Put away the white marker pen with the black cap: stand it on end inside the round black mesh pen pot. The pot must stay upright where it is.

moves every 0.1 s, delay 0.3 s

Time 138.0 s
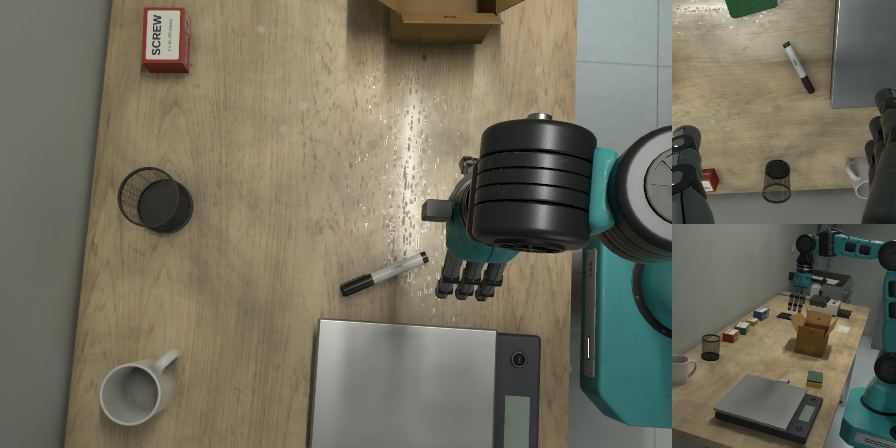C583 R534659267500600500494500400106t500436622i519562623m500562623r481562623

hold
Ri500502499r500502499
Ri500509496r500509496
Ri500512494r500512494
Ri500519488r500519488
Ri500515490r500515490
Ri500511492r500511492
Ri500506495r500506495
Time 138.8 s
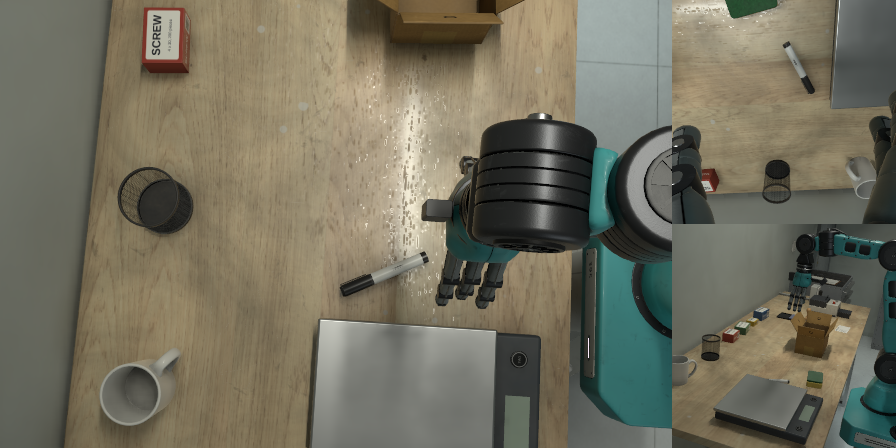C583 R534659267500600500494500400106t500436622i519571619m500562623r481571619

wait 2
R497508502500498500500t500504500m500496500
R493521505499494501500t500507500m500493500
R491536508498491502500t500510500m500490500
R490546510498488502500t500511500m500490500
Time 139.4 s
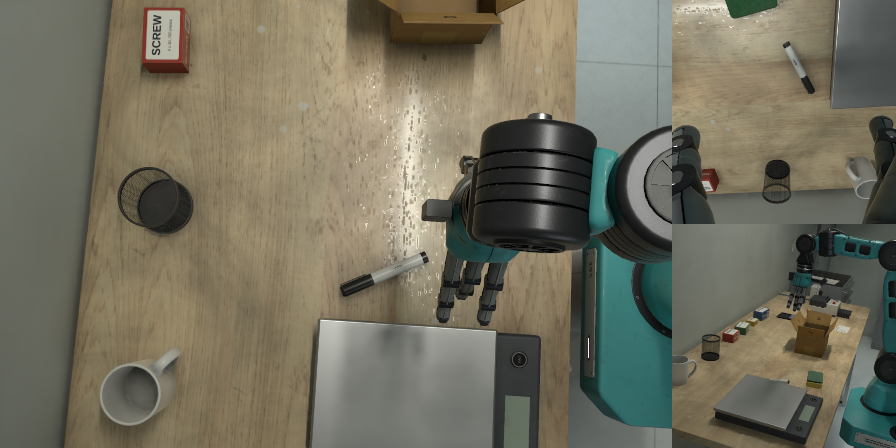C583 R534659267500600500494500400106t500436622i519585610m500562623r481585610

R492551509497486503500t500509499m500490499
R496554506496485504500t500508499m500489498
R501554503495486505500t500506499m500489494
R503555502494487506500t500506499m500489491
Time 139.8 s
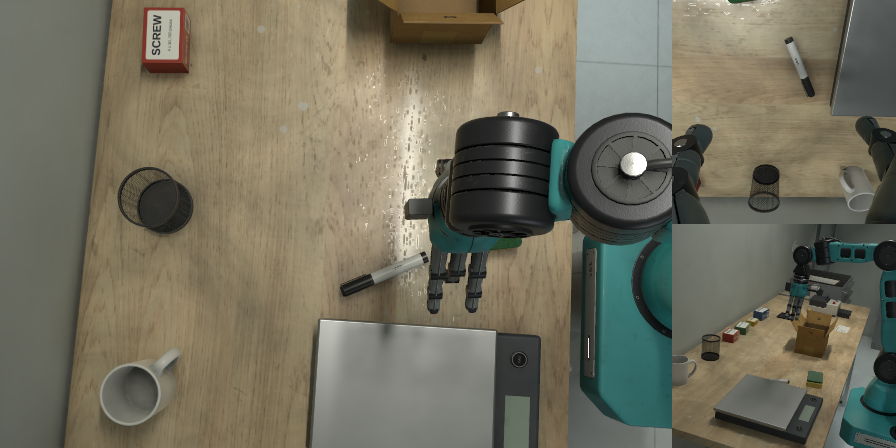C583 R531673270498600498506498400091t500446622i519584610m500552624r481584610

R505554500492488507500t500507496m500490488
R506554498492489507500t500508494m500490491
R508553496492491507500t500509491m500497495
R510554493492493508500t500509489m500497498
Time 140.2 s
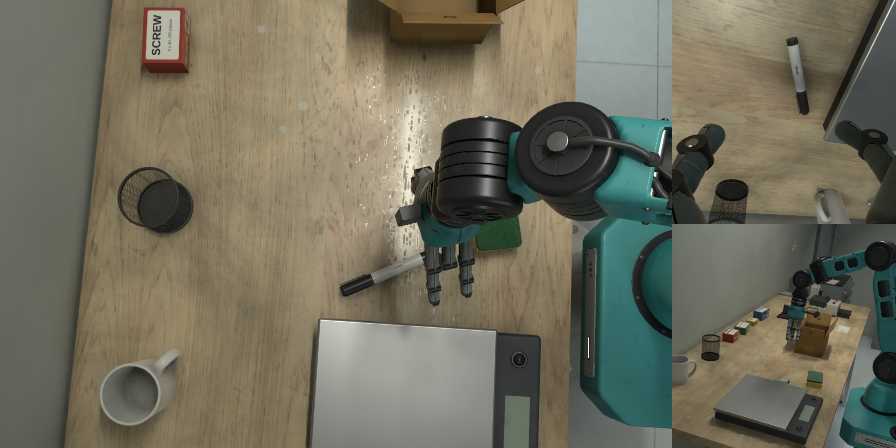C583 R530696272493599490527492404069t500454622i519584610m500537618r481584610

R510546492493495507500t500510491m500498499
R508537493495497506500t500507498m500496499
R505523495497498504500t500503504i500499500m500488496r500499500
R502510498t500496502i500502498m500499500r500502498
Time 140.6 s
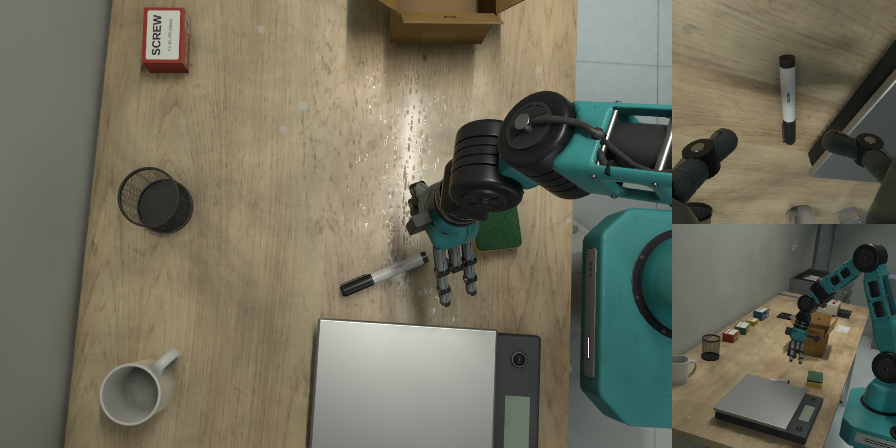C583 R533719270485596476541484410050t500465614i519585610m500529610r481585610

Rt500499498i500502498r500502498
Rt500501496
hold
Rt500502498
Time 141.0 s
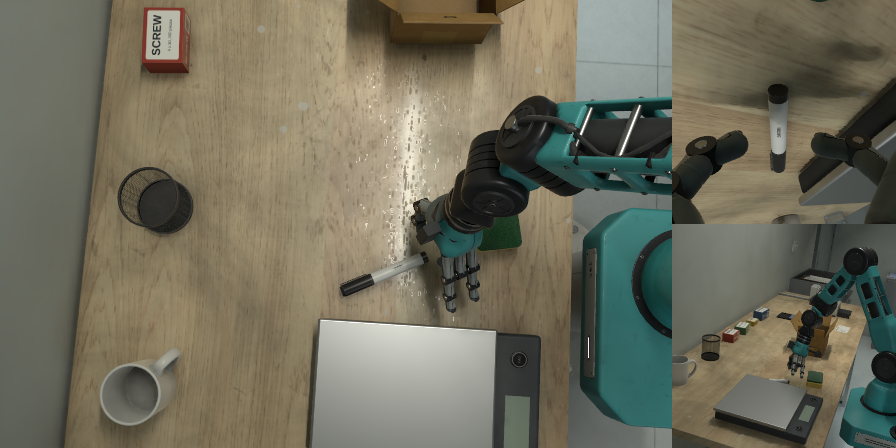C583 R535730267480594471545482412037t500470612i519583612m500522607r481583612

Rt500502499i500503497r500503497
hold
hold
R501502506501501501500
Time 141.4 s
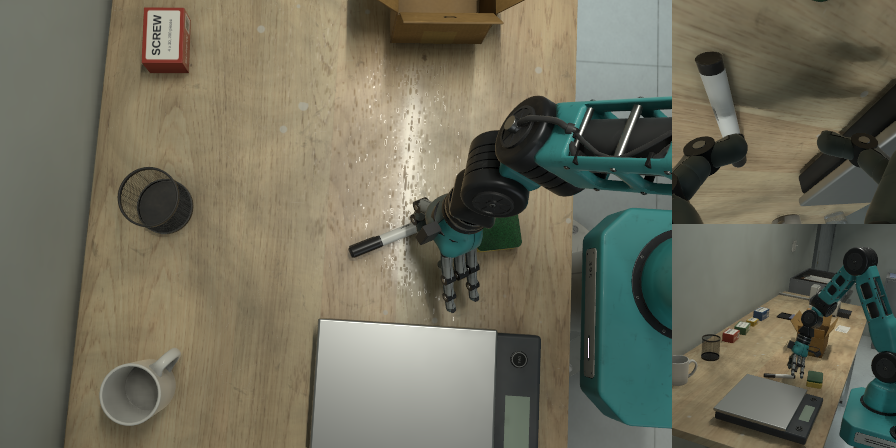C583 R535730267480594471545482412041t500471608i519583611m500526609r481583611

R503504514502504501500
R505506520503505501500
R505507523504505502500
R501512518504505502500t500501500
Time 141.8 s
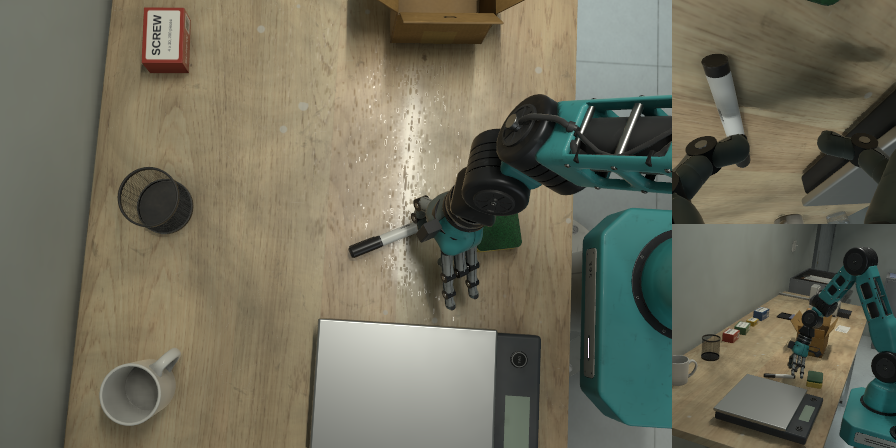C583 R535730269479594472544484412039t500472607i519583611m500526609r481583611

R496518509t500504499i500502498m500493498r500502498
R493520502501501500500t500502500i500503497m500498500r500503497
R493519499t500502500m500496499
R494515497t500507498i500501499m500490496r500501499
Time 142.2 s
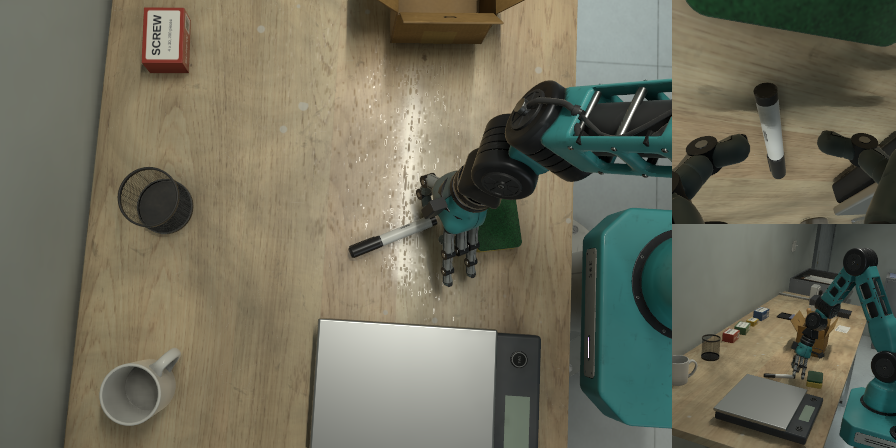C583 R536735277475594478538489408039t500472607i519583611m500526609r481583611

R495511498t500499500i500504497m500499500r500504497
R497507499t500500501i500506495m500503502
Ri500505495r500503497
Ri500503497r500503497
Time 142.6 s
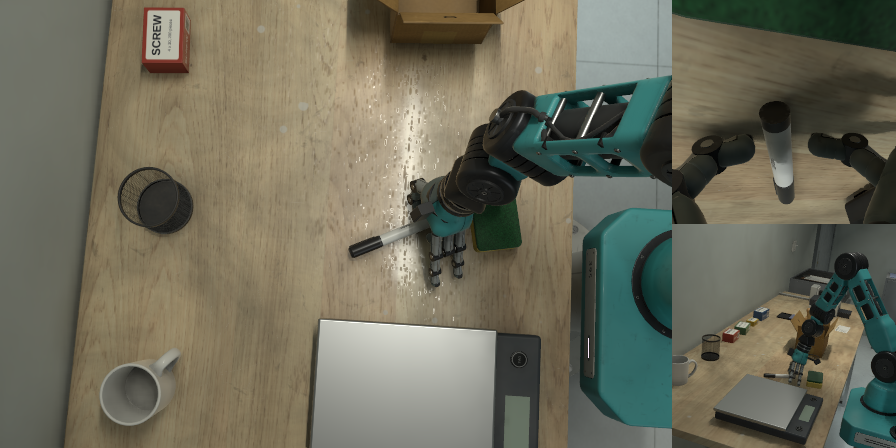C583 R534742277475595479537489408027t500476607i519582612m500518607r481582612

Ri500501499r500503497
Rt500502500m500499500
Rt500506500m500496500
Rm500495500r500503497
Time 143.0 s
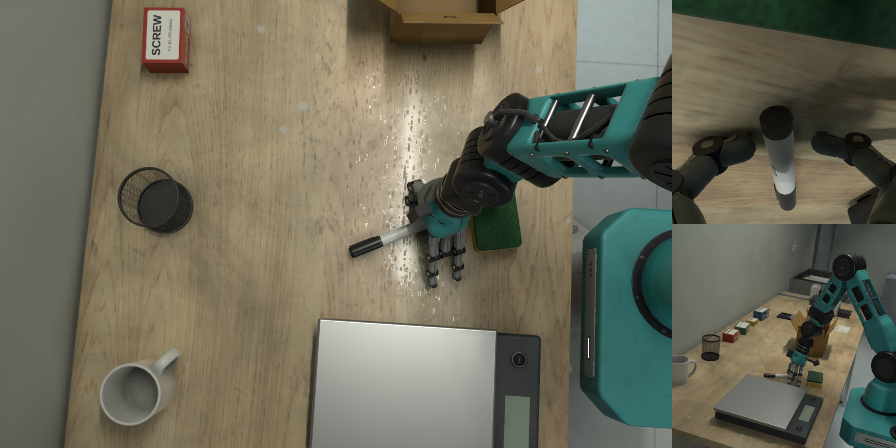C583 R533743277475595479537489408033t500475608i519586609m500523609r481583612

Rm500495500
Rm500495500
Rt500502500m500495500
Rt500502500m500495500
Rt500503500m500495500
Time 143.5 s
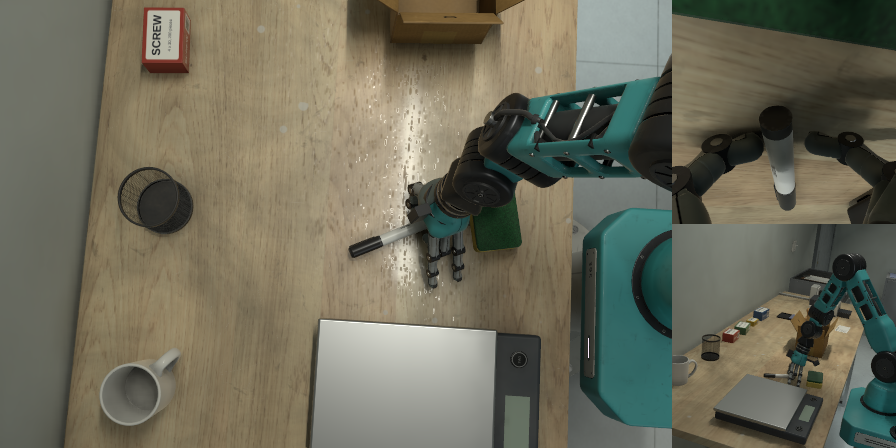C583 R533743277475595479537489408024t500480608i519587608m500519609r481583611

Rt500504499m500495500
Rt500504499m500495500
Rt500500499m500499499
Rt500505497i500497503m500490494r500502498
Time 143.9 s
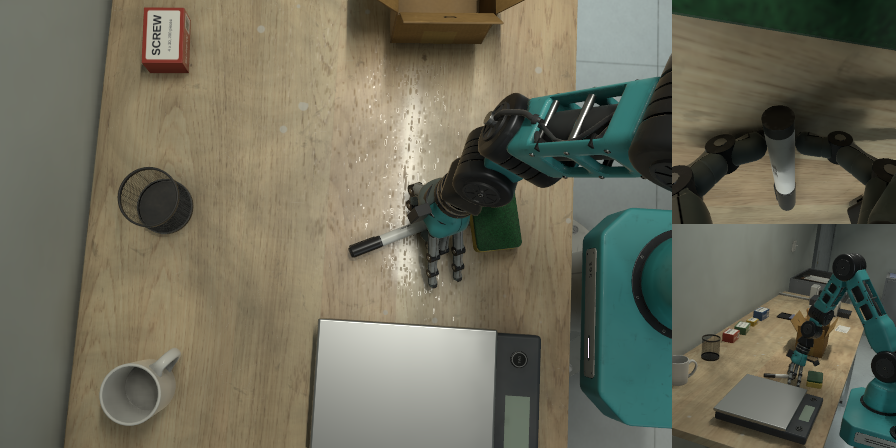C583 R533743277475595479537489408015t500482608i519587608m500513609r481583612

Rt500510493i500495504m500483487r500499500
Rt500513492i500495504m500480485r500497502
Ri500495504m500481486r500496503
R500498500t500514493i500495504m500480486r500497502
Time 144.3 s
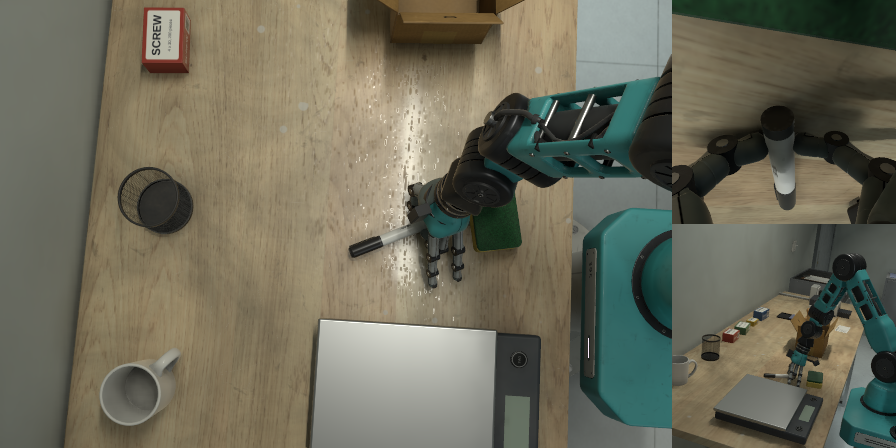C583 R533743276475595479537489408012t500484608i519586609m500510609r481582612

R500496500i500495504
R500489500i500494504m500479486r500499500
R500481500t500513492i500494504m500479485
R500472500
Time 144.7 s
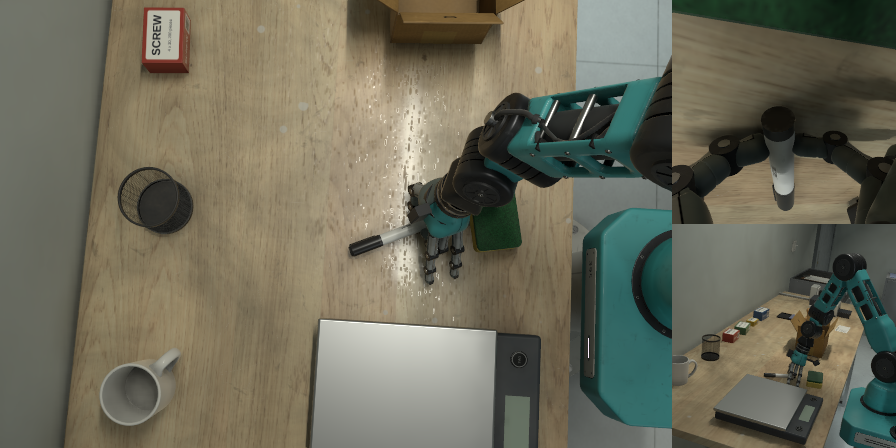C583 R533743276475595479537489408011t500485607i519579614m500510609r481574618

R499466501i500495503
R499471501
R499486501
hold
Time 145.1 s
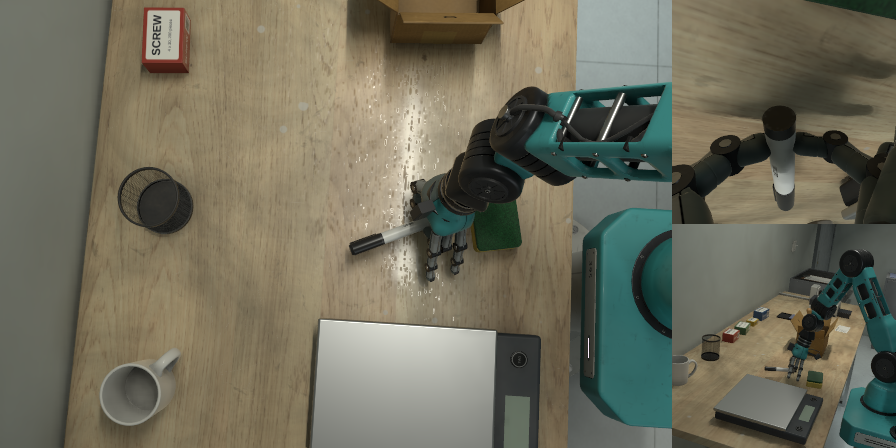C583 R533734276475595479537489408011t500485607i519573618m500511609r481571620

Ri500498501
R500500500
R494499501499505500500
R483497504497512501500
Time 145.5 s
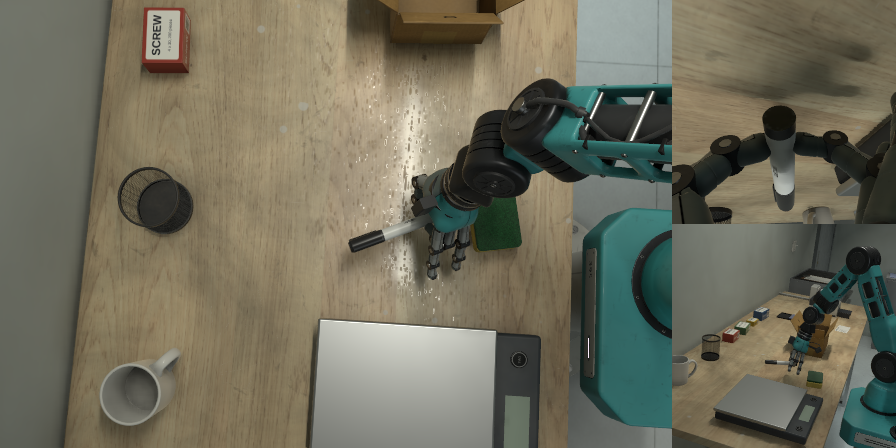C583 R533728277475595479537489408011t500485607i519570620m500511609r481570620

R470494506494520502500
R460490508491527502500
R453487509489531502500
R452487510488531502500
R454486509487530502500
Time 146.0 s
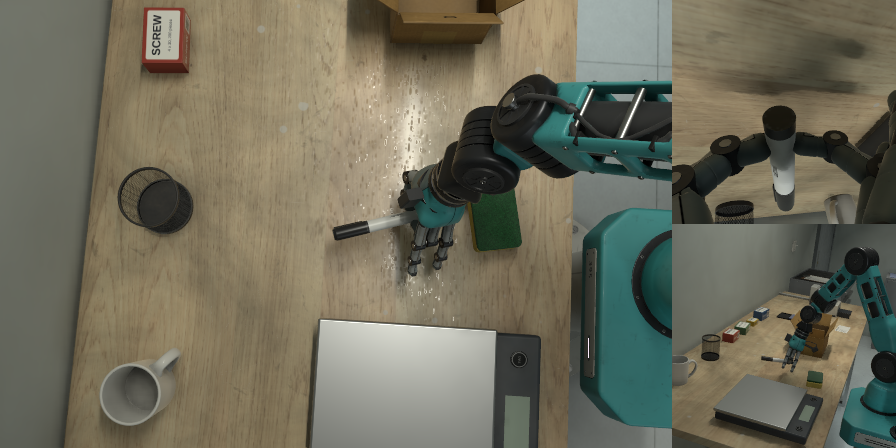C583 R528727278472594479527487404011t500485607i519569621m500511609r481570620

R455484509486530502500
R454481508484530503500
R454480507483530503500i500499500m500478483
R456479507482529502500
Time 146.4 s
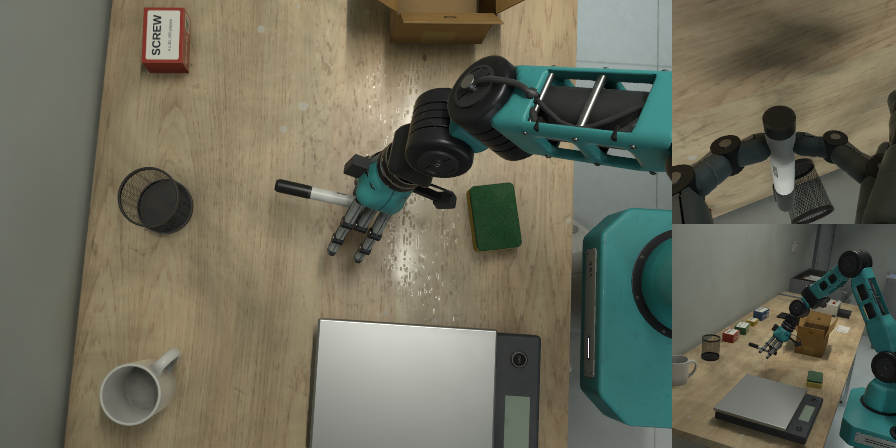C583 R506721282459589479479469407011t500485607i519569621m500511609r481570620

R457478507481528502500i500498501
R460478507480527502500i500497501
R460477505479527502500
R462477504478526502500
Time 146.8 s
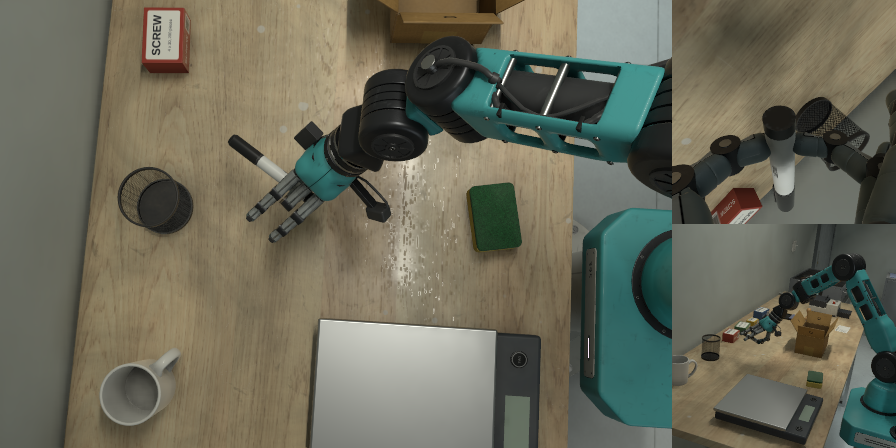C583 R486713285448582479445448434011t500485607i519568621m500511609r481570620

R464477503478525502500
R466478503477524501500
R466479501475523501500
R467480500474522501500
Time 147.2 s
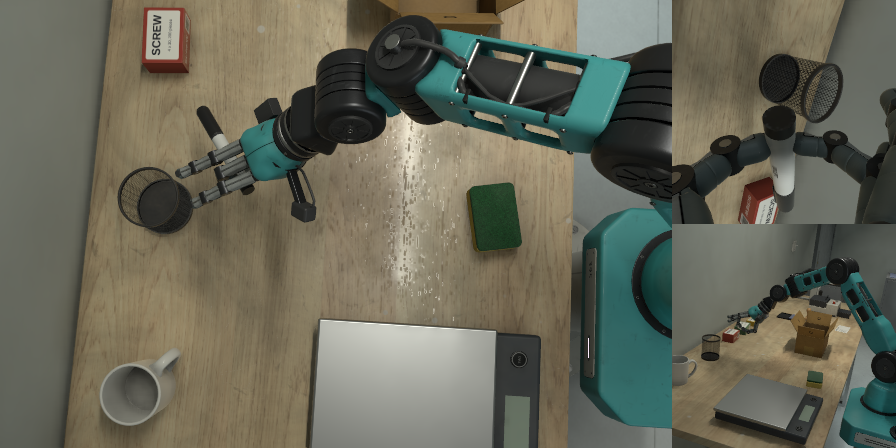C583 R469703287437574478429433478011t500485607i519565622m500511609r481570620

R469481499474521501500
R470483498473520500500
R472484496472519499500
R475487496472518499500
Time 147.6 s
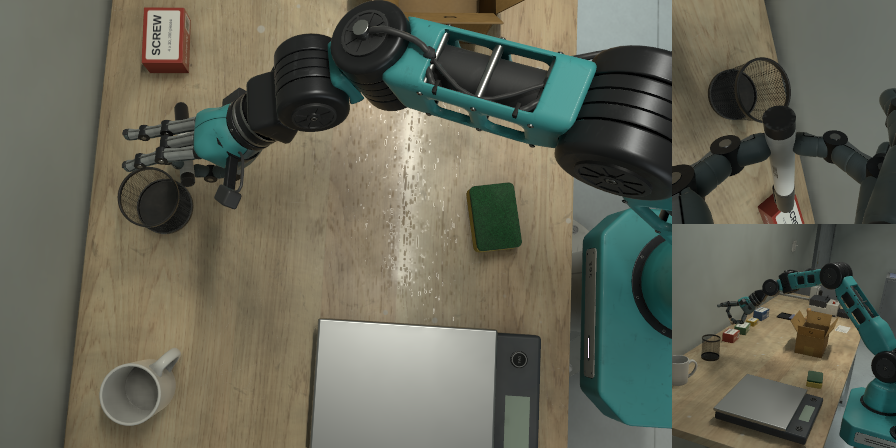C583 R454693288428565476430434527011t500485607i519565622m500510609r481570620

R476489496471518498500
R477493496470517498500
R478495496470515498500
R483498496474512498500
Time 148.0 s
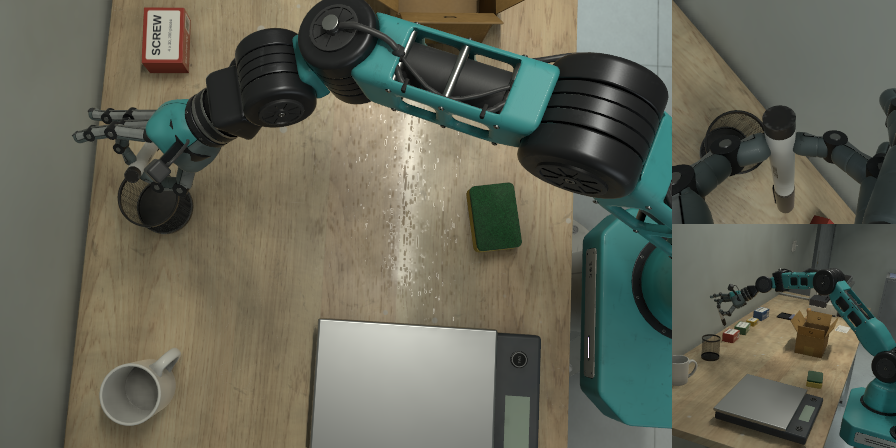C583 R442686287422556472443454568011t500485607i519565622m500510609r481570620

R488501497480509498500
R494501498488505499500
R498501500495502499500t500512493
hold
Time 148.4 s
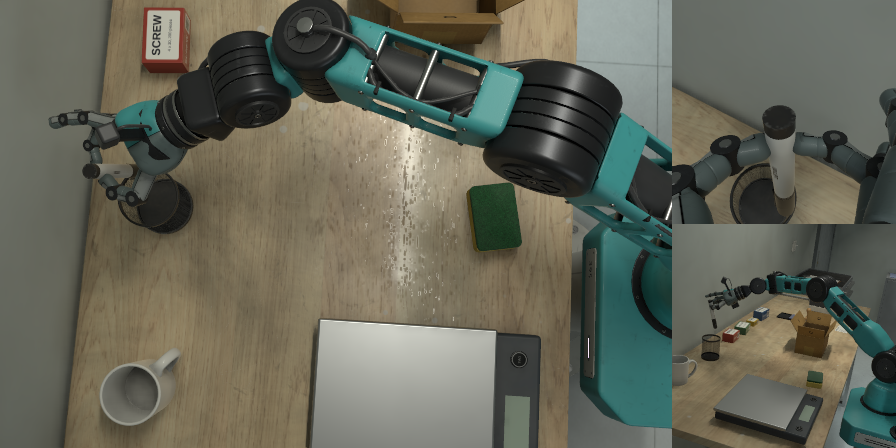C583 R433684285417547469460490591010t500485607i519565622m500510609r481570620

R500500500
hold
R500508499
R501519497
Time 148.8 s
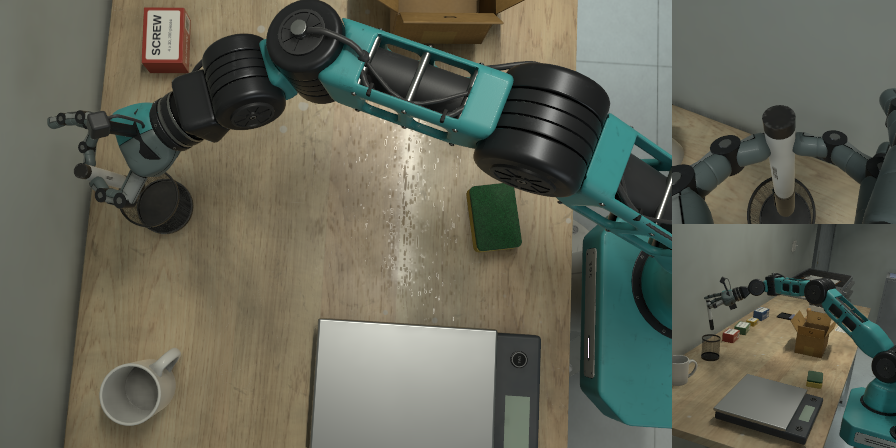C583 R431684285416544468464500593010t500485607i519565622m500510609r481570620

R502533496
R502544497
R503547499
R504543499
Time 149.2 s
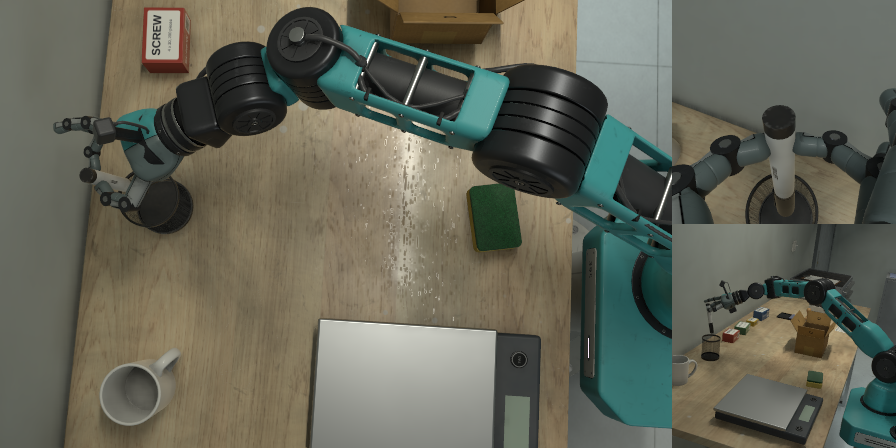C583 R432689284416544468464500593010t500485607i519565622m500510609r481570620

R504534499
R502526499
R501516500
R500511500
